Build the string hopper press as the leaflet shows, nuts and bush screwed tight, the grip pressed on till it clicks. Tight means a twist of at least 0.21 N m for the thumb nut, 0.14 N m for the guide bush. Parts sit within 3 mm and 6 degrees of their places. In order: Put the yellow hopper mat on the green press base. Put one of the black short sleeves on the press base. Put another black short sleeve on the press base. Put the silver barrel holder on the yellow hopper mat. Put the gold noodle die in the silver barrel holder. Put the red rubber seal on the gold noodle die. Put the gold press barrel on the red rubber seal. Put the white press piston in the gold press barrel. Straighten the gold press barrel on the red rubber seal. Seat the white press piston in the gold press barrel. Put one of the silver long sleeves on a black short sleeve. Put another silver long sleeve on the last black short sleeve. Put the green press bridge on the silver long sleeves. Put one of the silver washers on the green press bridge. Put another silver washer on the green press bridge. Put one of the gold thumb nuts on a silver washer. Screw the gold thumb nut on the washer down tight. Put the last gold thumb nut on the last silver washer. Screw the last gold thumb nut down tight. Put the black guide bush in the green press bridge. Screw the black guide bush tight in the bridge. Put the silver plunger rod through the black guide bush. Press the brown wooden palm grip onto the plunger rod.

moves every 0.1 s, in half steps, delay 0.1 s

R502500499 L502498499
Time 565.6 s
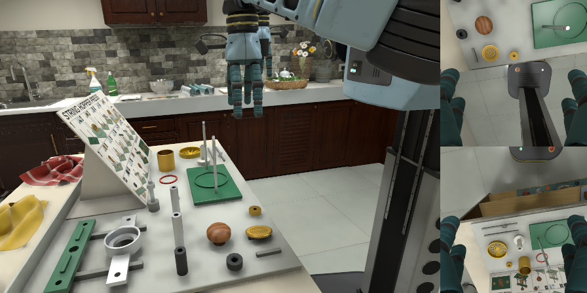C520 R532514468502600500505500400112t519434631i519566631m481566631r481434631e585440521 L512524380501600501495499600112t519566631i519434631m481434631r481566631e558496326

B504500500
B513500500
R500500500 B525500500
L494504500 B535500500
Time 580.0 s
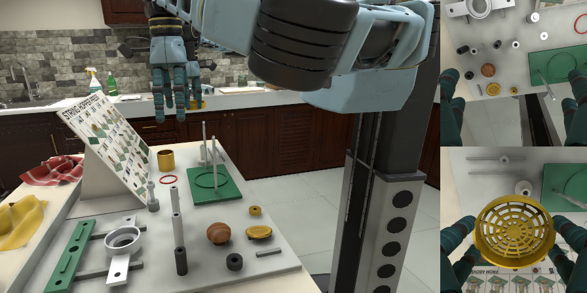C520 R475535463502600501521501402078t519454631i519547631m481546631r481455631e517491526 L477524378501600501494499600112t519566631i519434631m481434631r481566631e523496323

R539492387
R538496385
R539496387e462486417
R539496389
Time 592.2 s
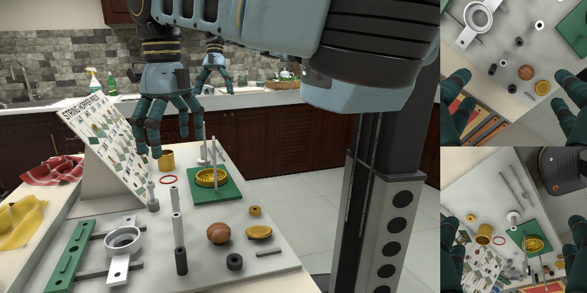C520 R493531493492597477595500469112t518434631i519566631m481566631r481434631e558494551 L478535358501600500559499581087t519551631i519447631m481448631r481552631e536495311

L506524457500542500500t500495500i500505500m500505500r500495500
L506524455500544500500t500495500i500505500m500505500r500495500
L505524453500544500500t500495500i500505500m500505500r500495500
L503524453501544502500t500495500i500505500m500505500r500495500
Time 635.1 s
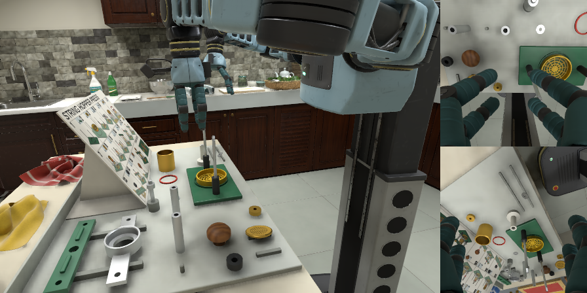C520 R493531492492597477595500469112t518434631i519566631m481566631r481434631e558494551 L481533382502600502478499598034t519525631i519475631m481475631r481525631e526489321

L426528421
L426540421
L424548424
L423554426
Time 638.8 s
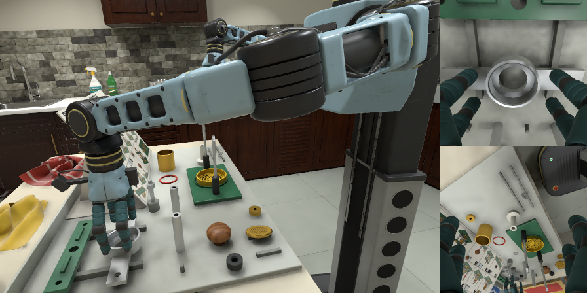C520 R493531493492597477595500469112t518434631i519566631m481566631r481434631e558494551 L449578353501600501478500598076t519546631i519454631m481453631r481546632e521506329

L504518499t500496500i500505500m500504500r500496500
Lt500501500i500499500m500501500r500500499
Lt500501500i500499500
Lm500499500
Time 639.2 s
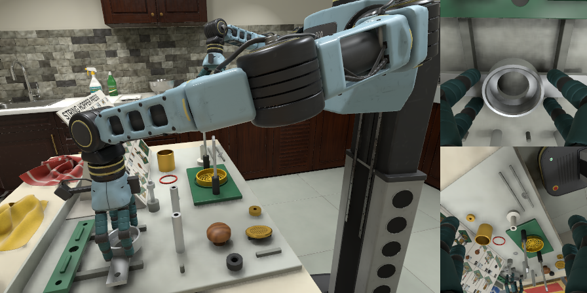C520 R493531493492597477595500469112t518434631i519566631m481566631r481434631e558494551 L449581353501600501478499598072t519545631i519456631m481456631r481544631e521508330

Lr500501500
hold
Lt500495500i500504500m500504500r500494500
Lr500494500
Lt500495500i500504500
Lt500495500i500504500m500504500r500495500
Lt500495500i500504500m500504500r500495500
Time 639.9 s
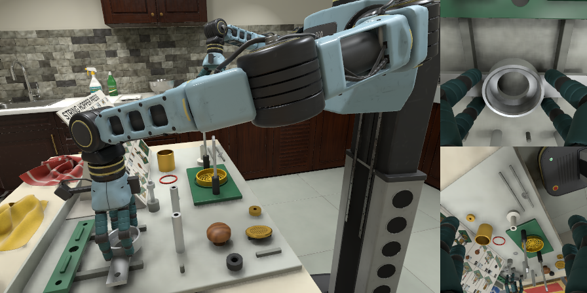C520 R493531493492597477595500469112t518434631i519566631m481566631r481434631e558494551 L449581353501600501478499598066t519540631i519458631m481459631r481540631e521508330

Lt500495500i500505500m500504500r500495500
Lt500495500i500505500m500505500r500495500
Lt500495500i500505500m500505500r500500501
Lt500501500i500501500m500500499
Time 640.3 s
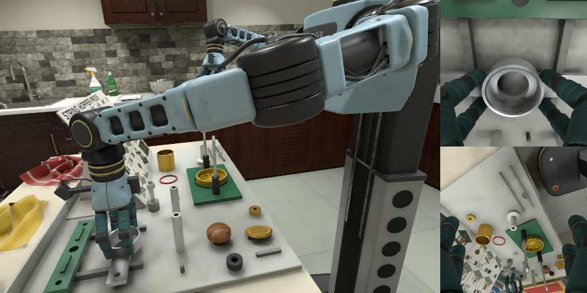C520 R493531493492597477595500469112t518434631i519566631m481566631r481434631e558494551 L449581353501600501478499598055t519535631i519463631m481462631r481536631e521508330

Lt500494499i500510499m500510499r500489499
Lt500487497i500520496m500521496r500478495
Lt500481495i500528493m500528493r500471492
Lt500482496
hold
Li500527493r500474493
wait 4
L502498501
hold
hold
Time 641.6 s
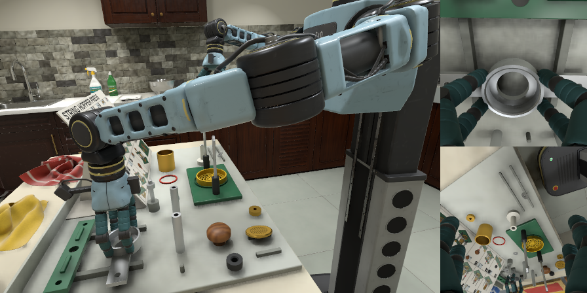C520 R493531492492597477595500469112t518434631i519566631m481566631r481434631e558494551 L449581353501600501478499598051t519532630i519465631m481464631r481534631e521508330

L504480499
L504460499
L503430497
L505406495
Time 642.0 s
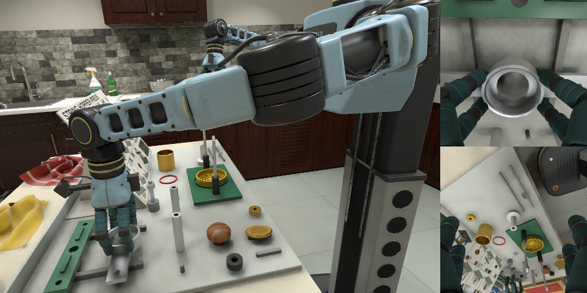C520 R493531492492597477595500469112t518434631i519566631m481566631r481434631e558494551 L449579353500600501478499598051t519532630i519465631m481464631r481534631e521507329

L506392498
L512388505
L521394517
L533402530
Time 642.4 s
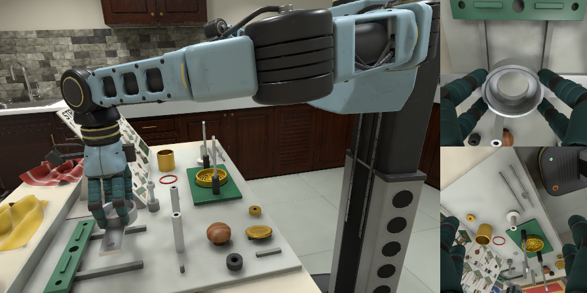C520 R493531492492597477595500469112t518434631i519566631m481566631r481434631e558494551 L450563353500600501478499598051t519532630i519465631m481464631r481534631e522500326

L548412545
L557420555
L560424558
L561426560
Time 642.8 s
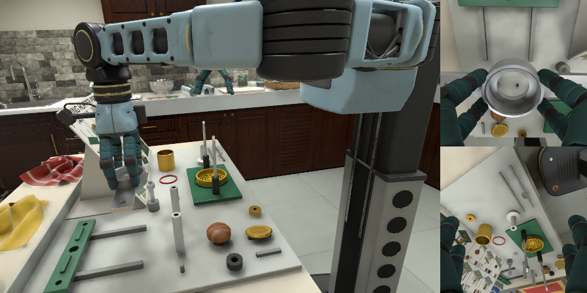C520 R493531492493597477595500470112t518434631i519566631m481566631r481434631e558494551 L456548359500600501478499597051t519532630i519465631m481464631r481534631e524495322

L561426562
L559426562e499466504
L558432567
L556442572
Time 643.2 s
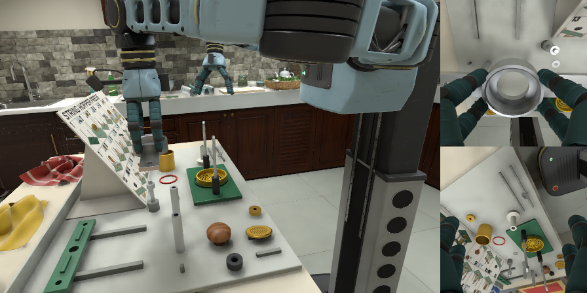C520 R493531492493597477595500469112t518434631i519566631m481566631r481434631e558494551 L466535369500600501478499597051t519532630i519465631m481464631r481534631e525490321

L552460581
L548474590
L548486597
L547492601
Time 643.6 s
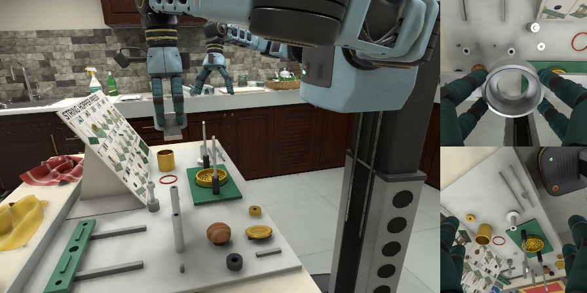C520 R493531492492597477595500469112t518434631i519566631m481566631r481434631e558493551 L475527385500600500478500597051t519532630i519465631m481465631r481534631e522486327

L547496601
L547498601
L547498601
L545498600
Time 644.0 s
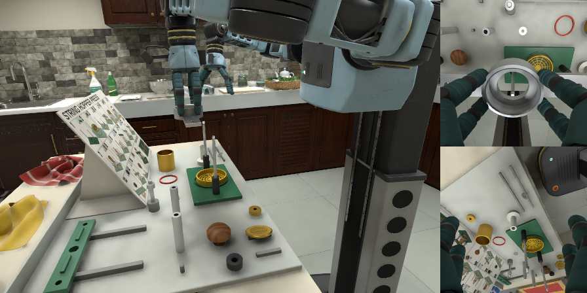C520 R493531493492597477595500469112t518434631i519566631m481566631r481434631e558493551 L483527402500600500478500597051t519532630i519465631m481465631r481534631e516484337

L542500590
L536502575e483490557
L527508551
L517512531
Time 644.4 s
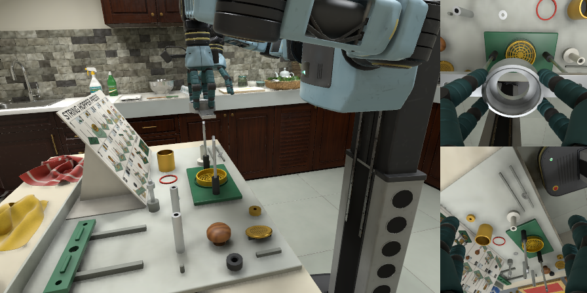C520 R493531493492597477595500469112t518434631i519566631m481566631r481434631e558494551 L489527417500600500478500597051t519532630i519465631m481465631r481534631e513483347

L510510512
hold
Lt499484497i501527493m501527494r501474493
hold
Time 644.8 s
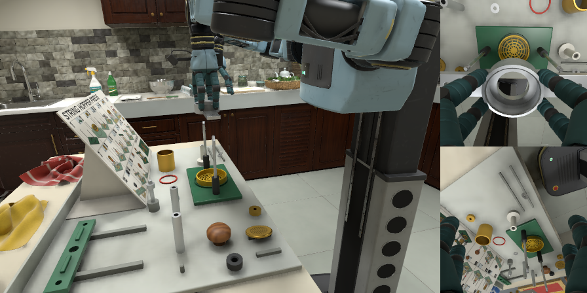C520 R493531493492597477595500469112t518434631i519566631m481566631r481434631e558494551 L490529420501600500478500597051t519532630i519465631m481465631r481534631e512483348

hold
L504506499
L504514499i501527493m501527494r501474493
L504526499i501527493m501527494r501474493
L504534499i501527493m501527494r501474493
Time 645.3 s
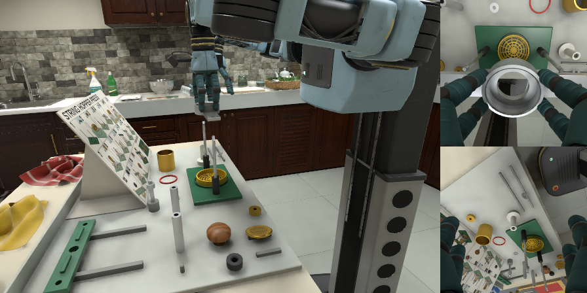C520 R493531493492597477595500469112t518434631i519566631m481566631r481434631e558494551 L490530420501600501478499598051t519532630i519465631m481465631r481534631e512484348

L504536499i501527493m501527494r501474493
L505532496i501527493m501527494r501474493
L503524497i501527493m501527494r501474493
L503516497i501527493m501527494r501474494
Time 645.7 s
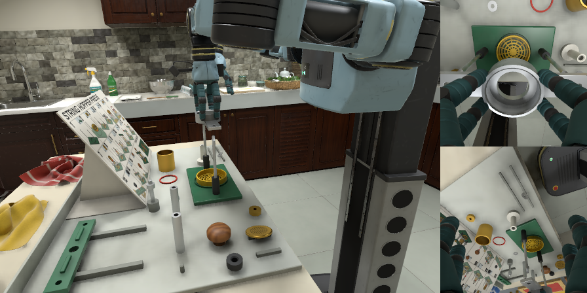C520 R493531493492597477595500469112t518434631i519566631m481566631r481434631e558494551 L491537420501600501478500598051t519532630i519465631m481465631r481534631e512487347

L503508497i501527493m501527494r501474494
Li501527493m501527494r501474493
Li501527493m501527494r501474493
Li501527493m501527494r501474493
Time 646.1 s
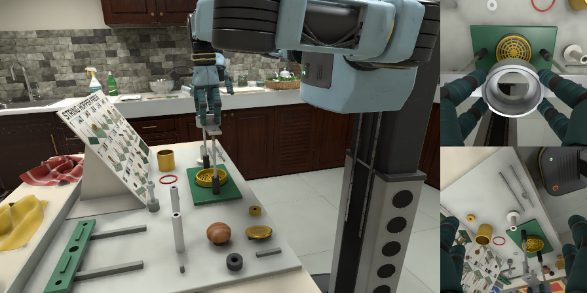C520 R493531493492597477595500469112t518434631i519566631m481566631r481434631e558494551 L491539420501600501478499598051t519532630i519465631m481465631r481534631e512488347

Li501527493m501527494r501474493
Li501527493m502527494r501474493
L502500499i502527493m502527494r502474493
L502504499i502527493m502527494r502474493
L504508499i502527493m502527494r502474493
L504510499i502527493m502527494r502474493
L505510496i502527492m502527493r502474493
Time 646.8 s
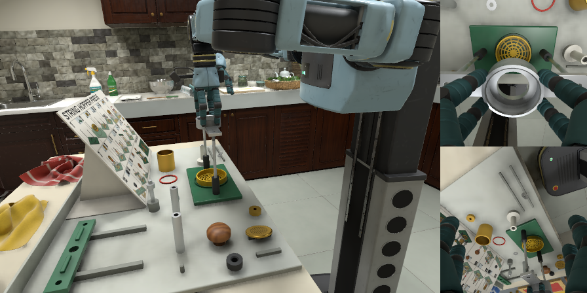C520 R493531493492597477595500469112t518434631i519566631m481566631r481434631e558494551 L491540420501600501478499598051t519532630i519465631m481465631r481534631e512488347

L503510497i502527492m502527493r502474493
L503510497i502527493m502527494r502474493
L501498498i502526493m502526494r502474493
Li502526493m502526494r502474493
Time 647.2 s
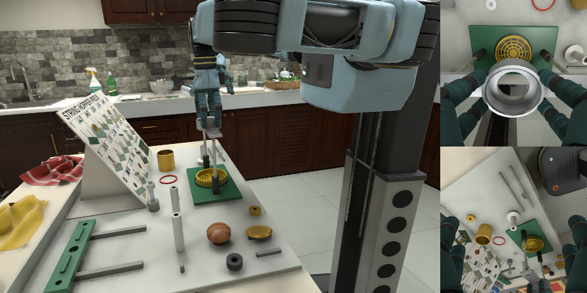C520 R493531493492597477595500469112t518434631i519566631m481566631r481434631e558494551 L491541420500600501478499598051t519533630i519466631m481465631r481534631e512489347

L501498498i502526493m502526494r502474493
Li502527493m502527494r502474493
Li502527493m502527494r502474493
Li502526493m502526494r502474493
Li502526493m502526494r502474493
L501496498i502526493m502526494r502474493
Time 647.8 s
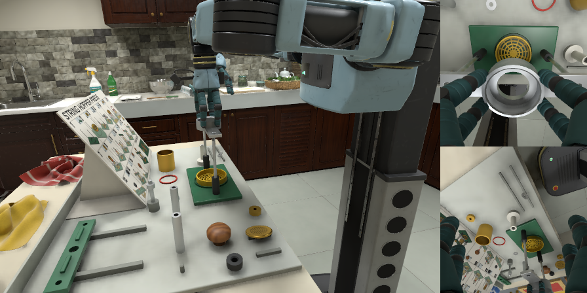C520 R493531493492597477595500469112t518434631i519566631m481566631r481434631e558494551 L491540420501600501478499598051t519533630i519466631m481465631r481534631e512489347

Li502527493m502526494r502474493
L499496498i502527493m502526494r502474493
Li502527493m502526494r502474493
L501498498i502526493m502526494r502474493
L501500498i502526493m502526494r502474493
L503504497i502527493m502526494r502474493
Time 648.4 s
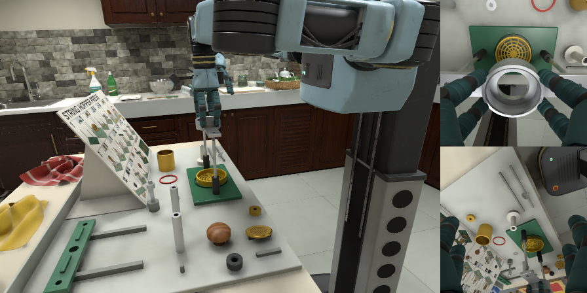C520 R493531493492597477595500469112t518434631i519566631m481566631r481434631e558494551 L490540420501600501478499598051t519533630i519466631m481465631r481534631e512488347

L503506497i502527493m502526494r502474493
L503506497i502527493m502526494r502474493
L504506499i502526493m502526494r502474493
L504506499i502526493m502526494r502474493
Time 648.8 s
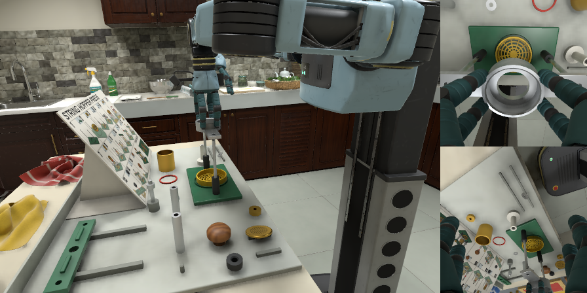C520 R493531493492597477595500469112t518434631i519566631m481566631r481434631e558494551 L490542420501600501478499598051t519533630i519466631m481465631r481534631e512489347

L504508499i502526493m502526494r502474493
L503508497i502527493m502526494r502474493
L503506497i502527493m502526494r502474493
L501506498i502527493m502526494r502474493
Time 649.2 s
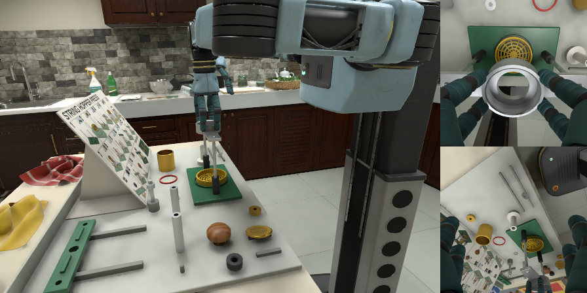C520 R493531493492597477595500469112t518434631i519566631m481566631r481434631e558494551 L490543420501600501478500598051t519533630i519466631m481465631r481534631e512490347

L502506499i502526493m502526494r502474493
L502506499i502526493m502526494r502474493
L501498498i502527493m502527494r502474493
Li502527493m502527494r502474493
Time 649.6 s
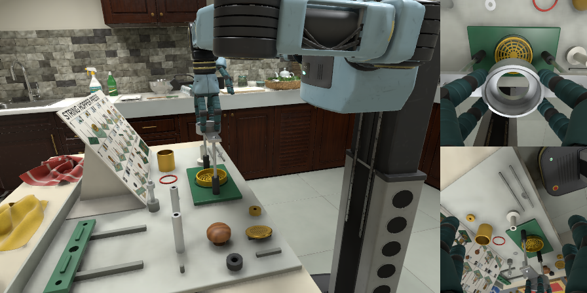C520 R493531493492597477595500469112t518434631i519566631m481566631r481434631e558494551 L490544420500600501478499598051t519533630i519466631m481465631r481534631e512490347

L502498499i502527493m502526494r502474493
Li502527493m502526494r502474493
Li502527493m502527494r502474493
Li502527493m502527494r502474493
hold
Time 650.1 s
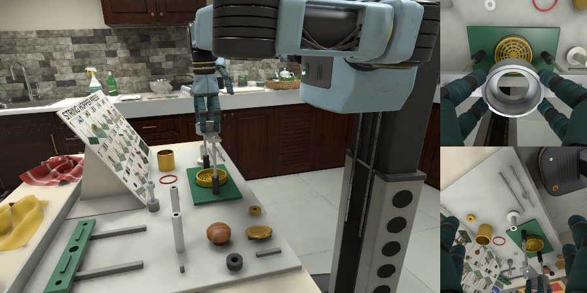C520 R493531493492597477595500469112t518434631i519566631m481566631r481434631e558494551 L490544420500600501478499598051t519533630i519466631m481465631r481534631e512490347

L501502498
L501506498
L503512497
L504512499
L504514499
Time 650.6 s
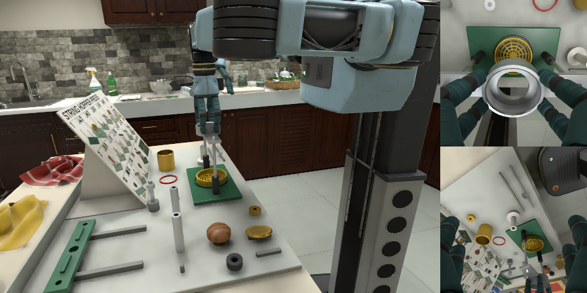C520 R493531493492597477595500469112t518434631i519566631m481566631r481434631e558494551 L490545420500600501478499598051t519533630i519466631m481465631r481534631e512491347

L502512499
L503512497
L503512497
L503512497
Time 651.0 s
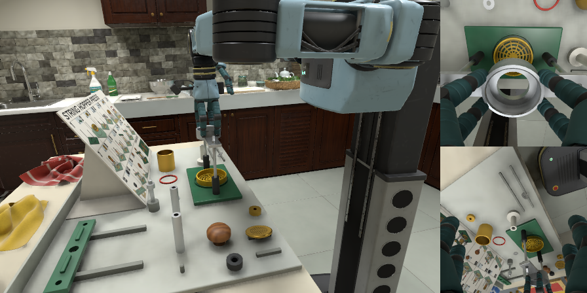C520 R493531493492597477595500469112t518434631i519566631m481566631r481434631e558494551 L490547420501600501478500598051t519533630i519466631m481465631r481534631e512492347

L502514499
L502512499
L502514499
L503512497
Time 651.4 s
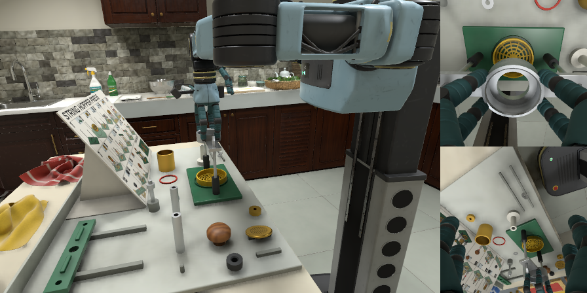C520 R493531493492597477595500469112t518434631i519566631m481566631r481434631e558494551 L490550420501600501478500598051t519533630i519466631m481465631r481534631e512493347

L503514497
L503512497
L501512498
L502512499
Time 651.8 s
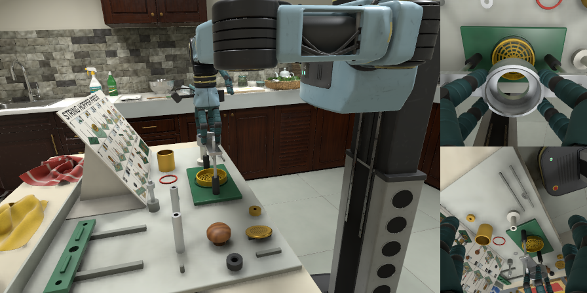C520 R493531493492597477595500469112t518434631i519566631m481566631r481434631e558494551 L490553420501600501478500598051t519533630i519466631m481465631r481534631e512494347

L502512499
L504512499
L503512497
L503514497
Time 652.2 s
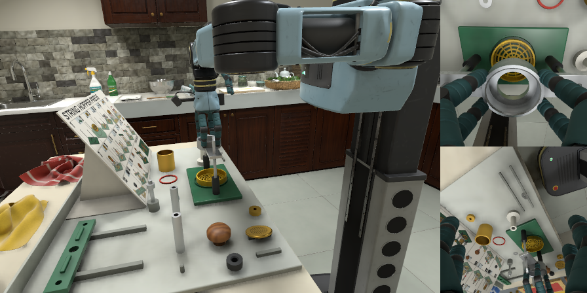C520 R493531493492597477595500469112t518434631i519566631m481566631r481434631e558494551 L490555420501600501478499598051t519533630i519466631m481465631r481534631e511495347

L503514497
L501514498
L502512499
L502512499
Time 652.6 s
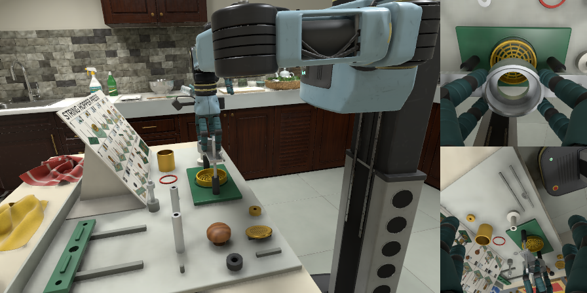C520 R493531493492597477595500469112t518434631i519566631m481566631r481434631e558494551 L490558420501600501478500598051t519533630i519466631m481465631r481534631e511497347

L504512499
L503512497
L503512497
L501512498
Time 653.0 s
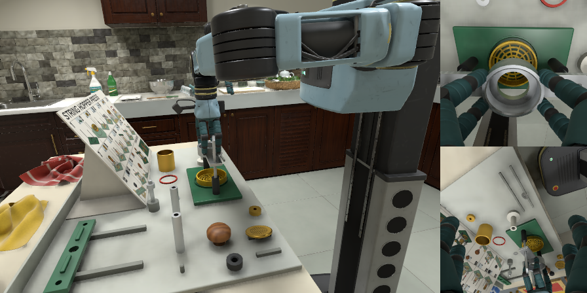C520 R493531493492597477595500469112t518434631i519566631m481566631r481434631e558494551 L490560420501600501478499598051t519533630i519466631m481465631r481534631e511497347

L501512498
L504512499
L504514499
L504514499
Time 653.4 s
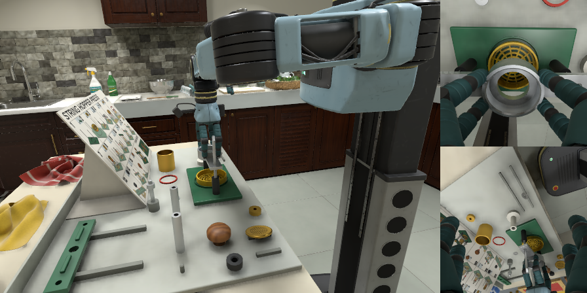C520 R493531493492597477595500469112t518434631i519566631m481566631r481434631e558494551 L490562420501600501478500598051t519533630i519466631m481465631r481534631e511499348

L501512498
L501512498
L501512498
L503512497
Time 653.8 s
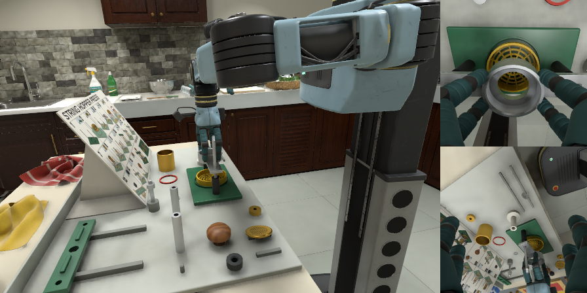C520 R493531493492597477595500469112t518434631i519566631m481566631r481434631e558494551 L490565420501600501478499598051t519533630i519466631m481465631r481534631e511500348

L503512497
L503512497
L502514499
L502514499
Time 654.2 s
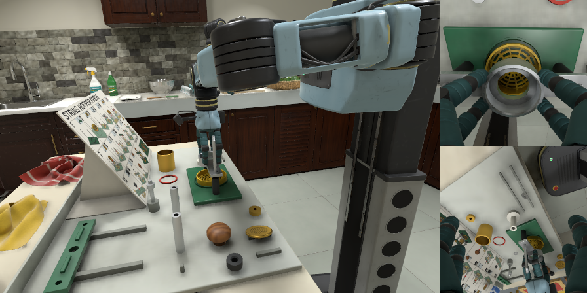C520 R493531493492597477595500469112t518434631i519566631m481566631r481434631e558494551 L490567420501600501478499598051t519533630i519466631m481465631r481534631e512501348

L502512499
L503512497
L503512497
L501498498
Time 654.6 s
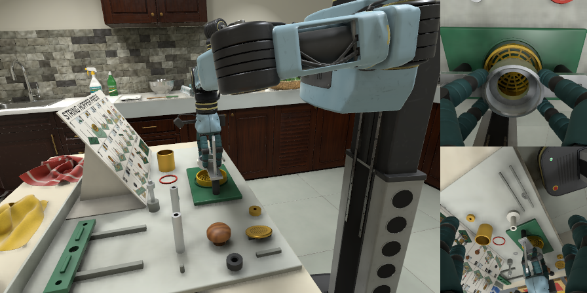C520 R493531493492597477595500469112t518434631i519566631m481566631r481434631e558494551 L490569420500600501478499598051t519533630i519466631m481465631r481534631e512502348

hold
hold
hold
hold
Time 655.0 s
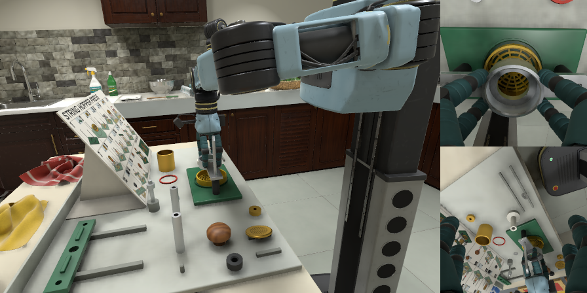C520 R493531493492597477595500469112t518434631i519566631m481566631r481434631e558494551 L490569420501600501478499598051t519533630i519466631m481465631r481534631e512502348

hold
L502500499t500486497i500523495m500523495r500477494
Lt500494499i500510499m500510499r500490499
Lt500501500i500499500m500499500r500501500
Lt500503500i500497500m500497500r500503500
Lt500505500i500496500m500496500r500505500
Lt499508500i500493500m500493500r500507500
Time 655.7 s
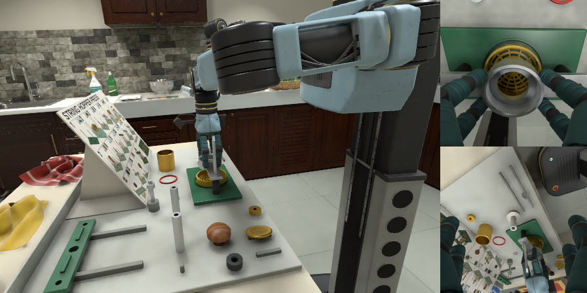C520 R493531493492597477595500469112t518434631i519566631m481566631r481434631e558494551 L490569420501600501478500598055t520534630i519463631m481463631r481536631e512502348

Lm500493500
Lt499504501i500497500m500498500
Lr500501500
hold
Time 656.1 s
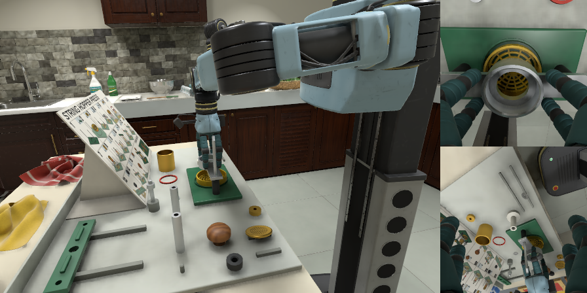C520 R493531493492597477595500469112t518434631i519566631m481566631r481434631e558494551 L490569420501600501478499598068t518542631i519458631m481458631r481542631e512502348

hold
hold
hold
L503500497
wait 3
L501480498
L501456498
L502424499
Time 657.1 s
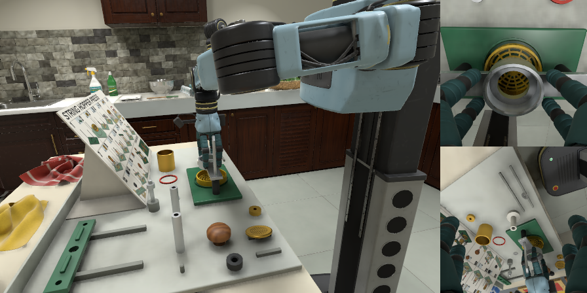C520 R493531493492597477595500469112t518434631i519566631m481566631r481434631e558494551 L490568420501600501478499598068t518542631i519458631m481458631r481542631e512502348

L504400499
L504386501
L504384499
L505388496
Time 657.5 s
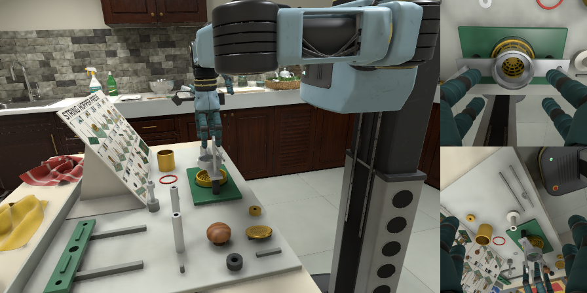C520 R493531493492597477595500469112t518434631i519566631m481566631r481434631e558494551 L490551420500600501478499598068t518542631i519458631m481458631r481542631e512495347

L506400490500502500500
L514422475500514500500
L523446458499526498500
L534468443499536498500
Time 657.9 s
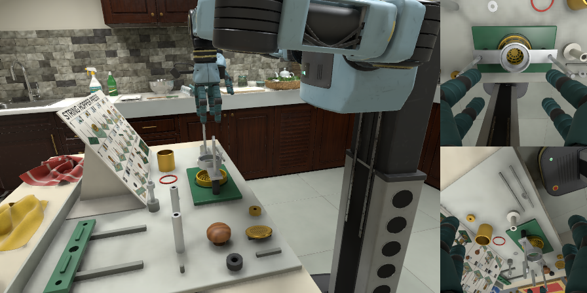C520 R493531493492597477595500469112t518434631i519566631m481566631r481434631e558494551 L492536418500600501482499598068t518542631i519458631m481458631r481542631e512488346

L537482433499540498500
L540492428498542501500
L540496428498544501500
L540496428498544499500
